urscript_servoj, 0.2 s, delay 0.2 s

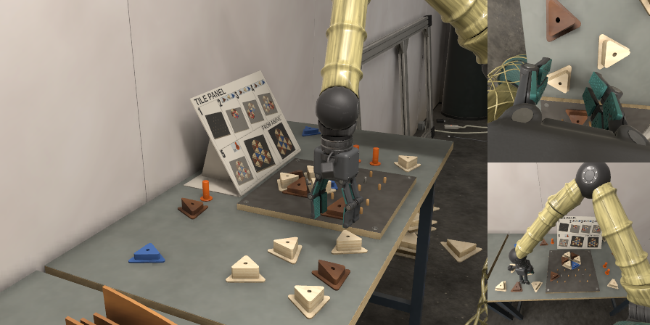R joints 135 14 27 112 -47 -41 22, 676 -94 105, -1 0 -100, 47 -88 0, 66. Torso joints 662. Base. Camera 1254 822 625, -35 -87 -35, -92 38 -3
servoj([2.3579, 0.2449, 0.4746, 1.9505, -0.8195, -0.7084, 0.3922])
rq_move(106)
set_torso([0.662])
set_base([0.000, 0.000, 0.0000])

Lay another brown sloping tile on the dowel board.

servoj([2.2250, 0.1680, 0.5668, 1.7802, -0.8321, -0.7580, 0.2695])
